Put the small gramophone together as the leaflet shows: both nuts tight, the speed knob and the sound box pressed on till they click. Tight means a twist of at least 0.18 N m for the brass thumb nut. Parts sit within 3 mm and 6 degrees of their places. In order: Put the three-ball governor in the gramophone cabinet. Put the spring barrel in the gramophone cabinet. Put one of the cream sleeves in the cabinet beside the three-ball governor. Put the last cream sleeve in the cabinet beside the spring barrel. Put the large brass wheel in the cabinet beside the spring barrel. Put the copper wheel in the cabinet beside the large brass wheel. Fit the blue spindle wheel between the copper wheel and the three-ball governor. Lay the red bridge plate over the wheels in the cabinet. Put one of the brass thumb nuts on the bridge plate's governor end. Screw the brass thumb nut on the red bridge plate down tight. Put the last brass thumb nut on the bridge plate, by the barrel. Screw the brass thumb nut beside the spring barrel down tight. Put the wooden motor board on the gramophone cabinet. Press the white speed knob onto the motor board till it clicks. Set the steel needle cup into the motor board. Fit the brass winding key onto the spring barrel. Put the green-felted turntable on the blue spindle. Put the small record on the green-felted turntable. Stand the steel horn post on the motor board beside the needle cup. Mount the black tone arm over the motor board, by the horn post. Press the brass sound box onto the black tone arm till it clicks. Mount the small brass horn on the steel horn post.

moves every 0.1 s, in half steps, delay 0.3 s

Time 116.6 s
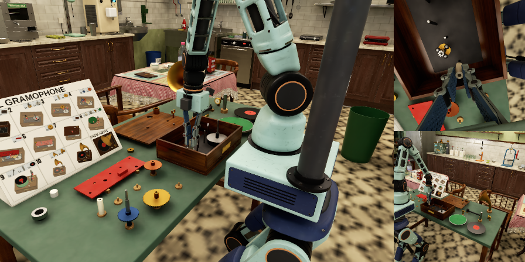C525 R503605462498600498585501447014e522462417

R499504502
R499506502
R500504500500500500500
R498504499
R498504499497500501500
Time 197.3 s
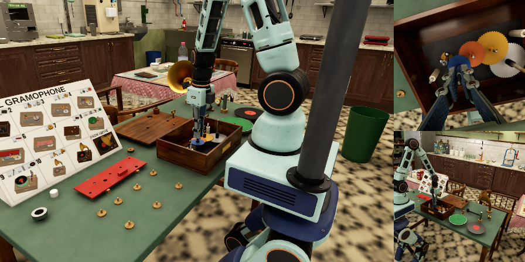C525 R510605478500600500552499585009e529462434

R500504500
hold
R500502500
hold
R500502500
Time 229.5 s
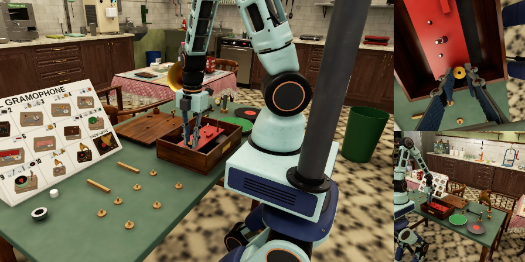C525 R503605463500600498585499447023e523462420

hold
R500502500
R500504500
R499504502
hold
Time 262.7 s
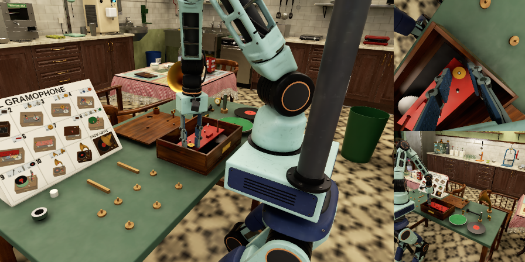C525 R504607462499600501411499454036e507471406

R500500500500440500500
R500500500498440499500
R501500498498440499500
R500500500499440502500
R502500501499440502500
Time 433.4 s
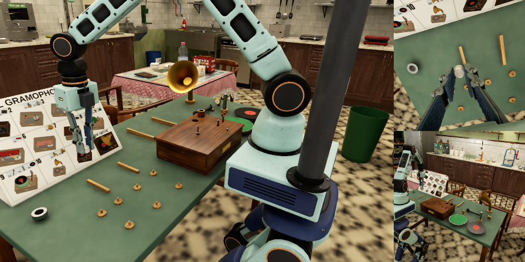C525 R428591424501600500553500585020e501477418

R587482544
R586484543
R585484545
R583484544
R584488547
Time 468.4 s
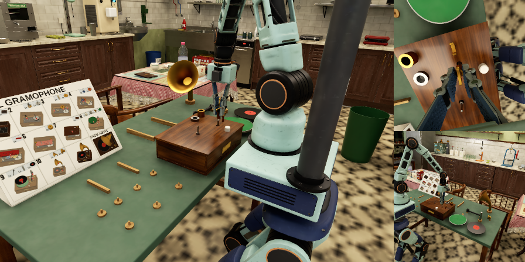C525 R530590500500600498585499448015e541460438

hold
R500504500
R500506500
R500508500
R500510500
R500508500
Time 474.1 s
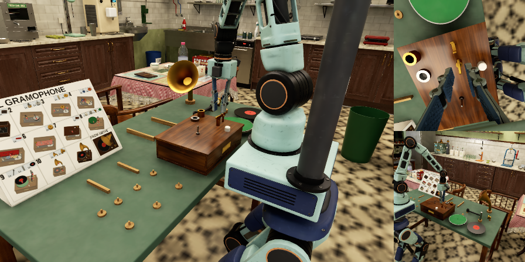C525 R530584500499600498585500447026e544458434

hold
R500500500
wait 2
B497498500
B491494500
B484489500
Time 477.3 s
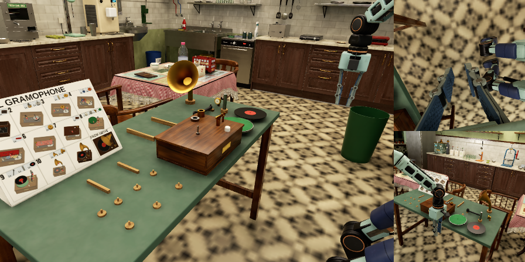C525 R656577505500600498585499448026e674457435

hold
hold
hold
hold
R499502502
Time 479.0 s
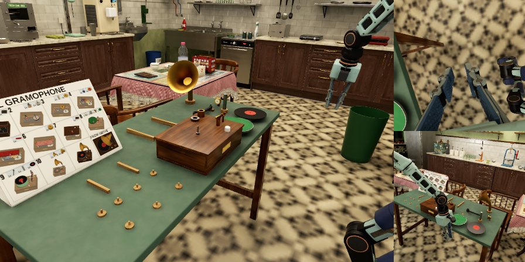C525 R655588525503597523585509449026e667462444

R437540566535490514500
R430538555533490520500e463542544
R422538544531488523500
R413536531529484527500e463550544
R413534519526484532500e465554545
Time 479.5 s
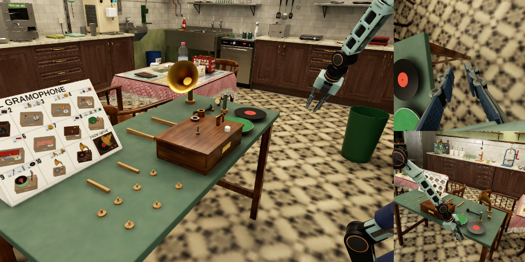C525 R641599545493586550586530460026e657471456

R409532506522482535500
R412528491519482537500e471560541
R416524478515482540500e471562537
R419520466511482540500e474562536
R425514458507482542500e478564536
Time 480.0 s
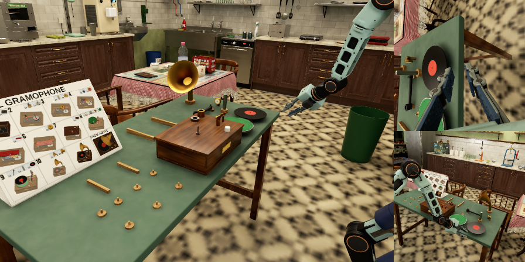C525 R619609552465566567578560482026e647485468

R438508451504484543500
R448506445502486542500e485564528
R457500445502486539500
R464496444500486538500e486558522
R475494450499488536500
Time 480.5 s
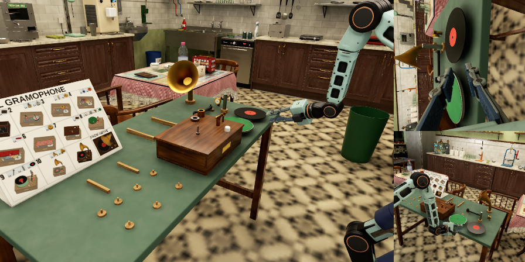C525 R598614543435540564552586499026e640502477

R480494453496490532500e492550516
R489492458496492529500
R492490464498492524500e495538509
R497492471499494520500
R497494476498496517500
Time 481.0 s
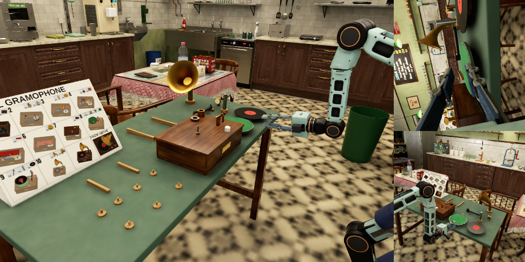C525 R590613528419515556520598501026e637516482

R500496484498496512500
R499498493
R499498497
hold
R500500500
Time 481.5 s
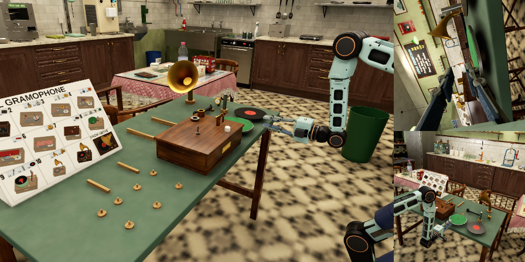C525 R589611521415502552502600500026e637524485

hold
R500502500500500500492
R496512503
R494524506e491526500
R491534509
R488542510
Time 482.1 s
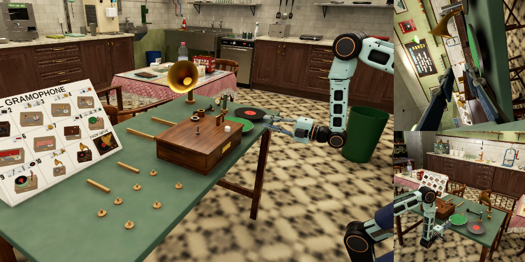C525 R589611521414501551501600500024e637524485

R483542516502502501500
R477534517
R479522514
R485512508498500499500
R491506504
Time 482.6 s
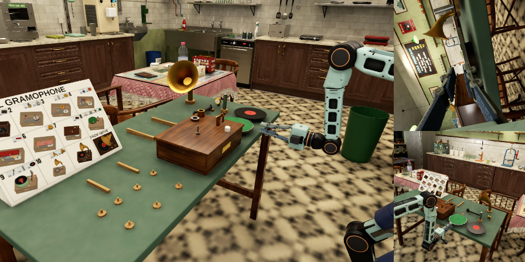C525 R586620523414500552501600500018e635534486

R497502501
hold
hold
R500500500500500500495
R496500500497500494500
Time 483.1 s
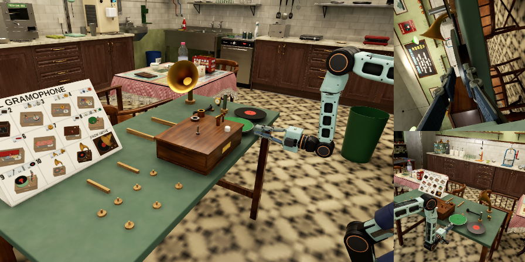C525 R582624526414500552500600500018e635537486

R491500500494500490500
R488498501
R489500503
R490500506
R490500506
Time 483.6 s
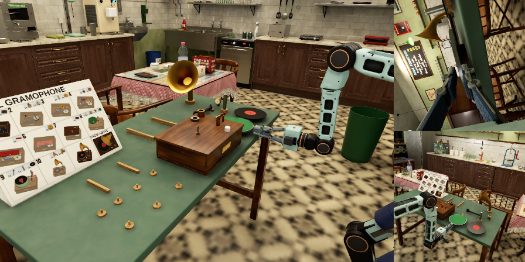C525 R581624525415505552505600498013e634534485

R490500506
R492500507498500499500
R492500507
R492500507
R490502506
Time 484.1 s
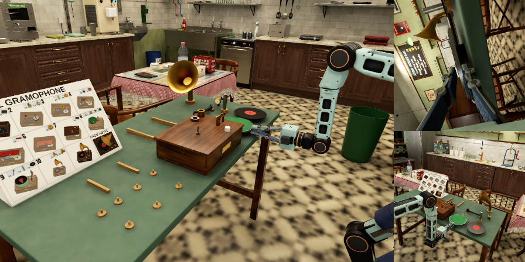C525 R578624527415506552505600497013e634533485

R490502506
R491500504
R493498505
R493498505
R494500503
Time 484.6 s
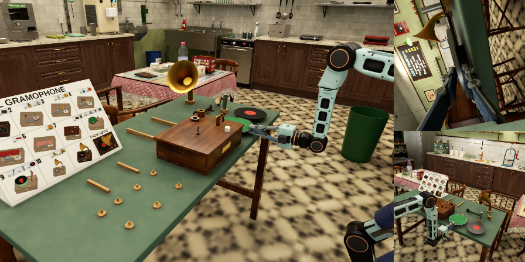C525 R575624529415506552505600497013e634533484

R495500502
hold
hold
hold
R500500500504498502500
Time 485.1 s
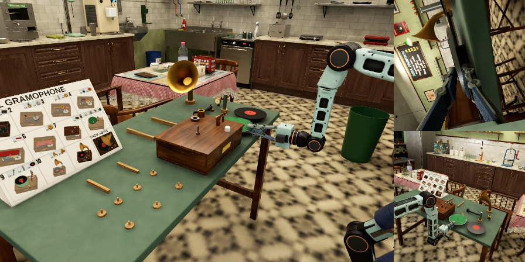C525 R574624530415506552505600497013e634533484

R500500500504498505495
R503502499503500506500e493518496
R501502498503500506500
R498500499503500504497
hold
hold
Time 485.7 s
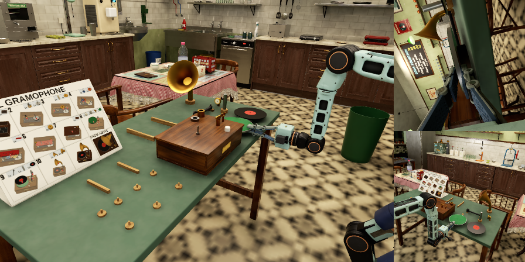C525 R574624530414503551502600499009e633536484

R500500500500500500495
hold
hold
hold
hold
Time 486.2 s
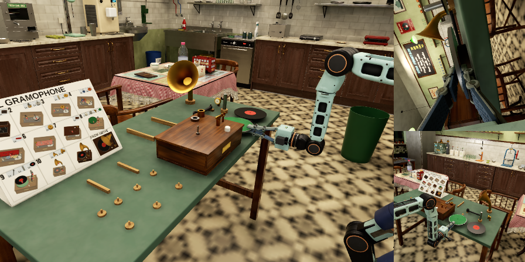C525 R574624530414501551501600500009e633537484

hold
R500498500
R500496500
R500492500
R500490500
R500486500
R500482500
R500480500
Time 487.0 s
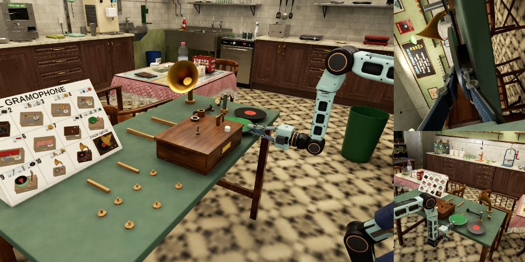C525 R574623530414502551502600499009e633536484

R500478500
R500474500
R500472500503500504500
R500468500
R498464499
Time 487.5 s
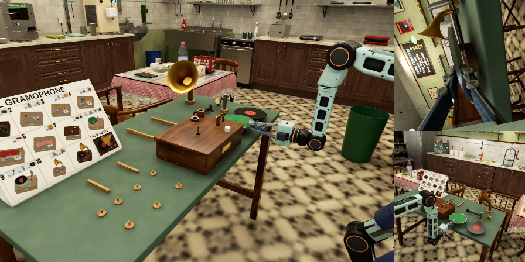C525 R574619529414502551502600499009e633532484

R498462499
R501464498
R500470500
R500480500
R500488500
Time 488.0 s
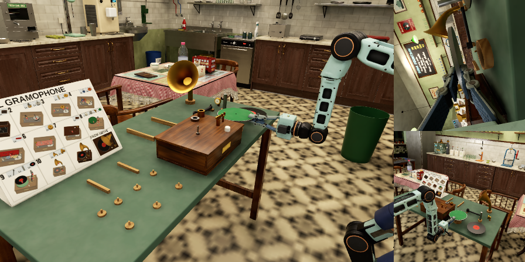C525 R574610529414501551501600500009e634524483

hold
hold
hold
R498480499
R497460496
R494440494503500504500
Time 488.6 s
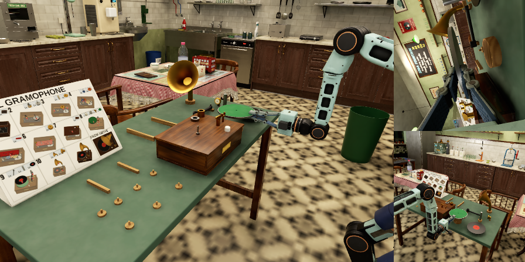C525 R574606529414501551501600500009e635520482

R489432492e504444475
R484438483
R479450471503500504500
R470470459
R461484450
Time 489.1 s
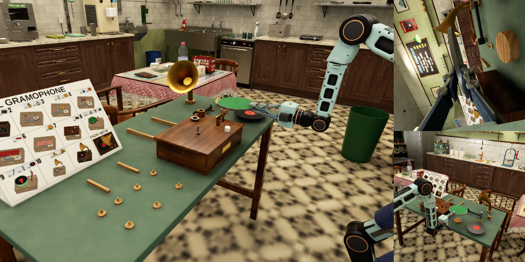C525 R572595528414501551501600500009e637509478

R456492442
R456498438
R457500436
R459500437e471502469
R457498436
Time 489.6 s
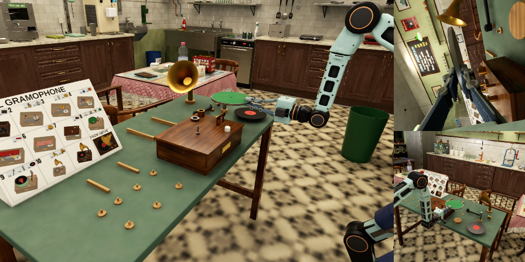C525 R563587516415500552500600501009e634502471

R453498434
R454498437501498503500
R457496436
R457494436
R454494437
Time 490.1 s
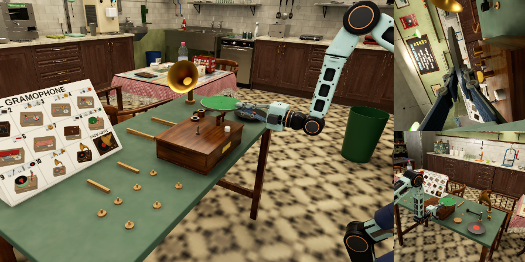C525 R551588499415500552500600501009e626503462

R455496440
R456498438
R457500436e473510461
R459506437
R467526451
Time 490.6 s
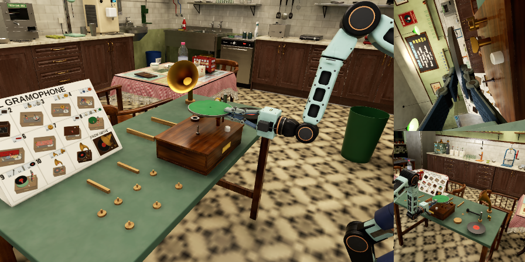C525 R539587482414500552500600500009e620504454

R479546466
R491544484
R497530496
R502512501
hold
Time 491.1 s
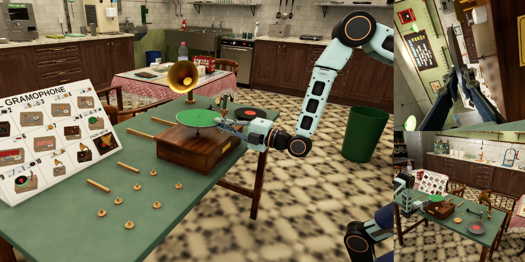C525 R529593467414499551500600501009e613512446

R500498500
hold
hold
hold
R497498501
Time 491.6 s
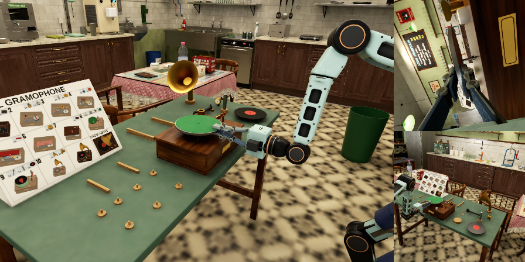C525 R529598467414500551500600500009e611516446

hold
R500500500
hold
R502500501
hold
R500502500
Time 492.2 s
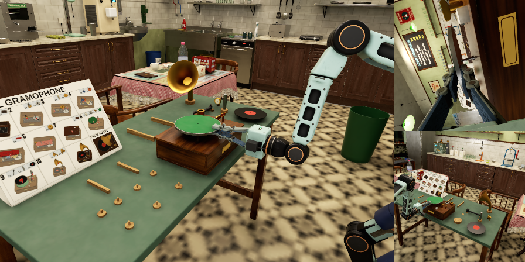C525 R528598467414500551500600500009e611516446

R500502500
R500502500
R500502500
R500502500
R500502500
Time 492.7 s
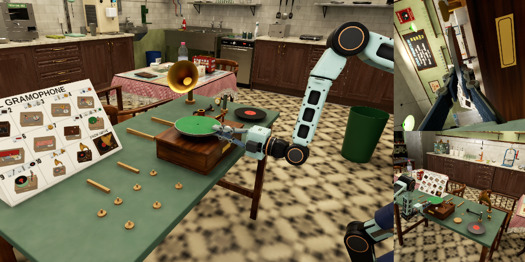C525 R528599467414500551500600500009e611517446

R500502500
R500502500
R501502498
R501502498
R500502500
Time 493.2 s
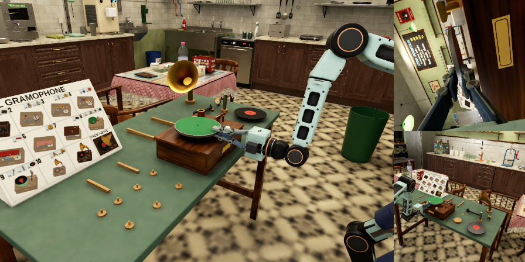C525 R528600467414500551500600500009e611518446

hold
hold
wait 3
R500496500
hold
hold
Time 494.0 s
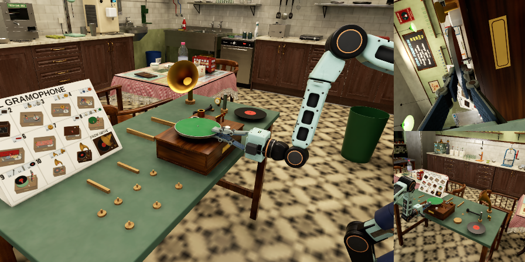C525 R528601467414500551500600500009e610519446

hold
R500498500500500500514
R501496503499500497505
hold
hold
R500500500497500496503
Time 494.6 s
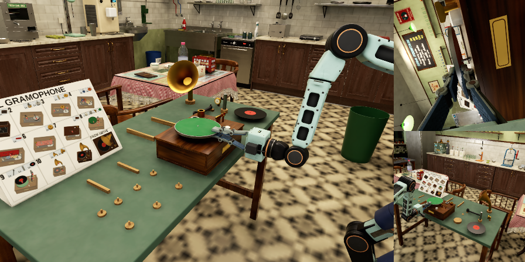C525 R528600467414500551500600500012e611518446

R500498500493500492500
R503496499491502486506
R504498497491502484500
R505498496490500485503
R505498496490500485500
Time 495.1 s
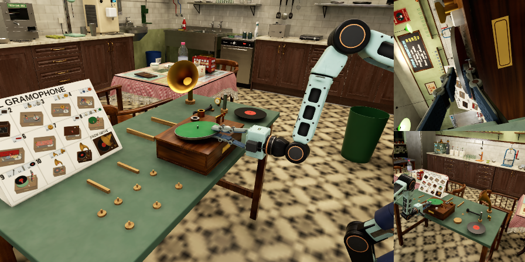C525 R528600467414505551504600497018e612515447

R507500495493498487500
R510500494496500491500
R509500496497500496500
R510502494
R509502496
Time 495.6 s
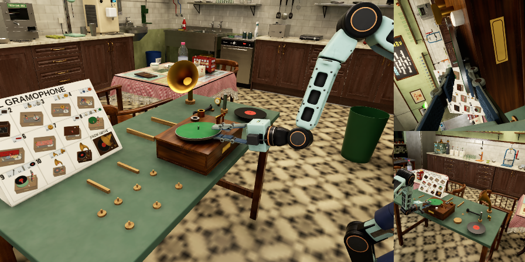C525 R529599466416521550518598489024e617505447

R507500495
R507498495
R507498495
R507498495
R507500495
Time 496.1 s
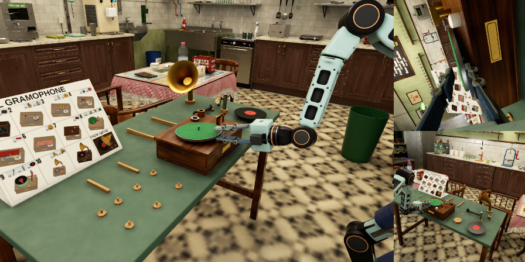C525 R532600465416523550520597488024e617503447

R508500493
R510498494
R512498495
R512500495
R510500494
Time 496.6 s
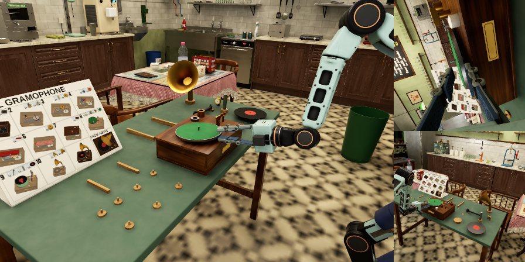C525 R534600463416523550520597488024e617503447

R508500493
R510500494
R509498496502500501500
R509498496
R510500494
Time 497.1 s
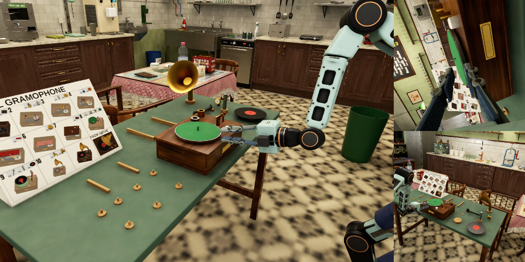C525 R537599462416523550520597488024e618502446

R508498493501500503500
R507498495
hold
hold
hold
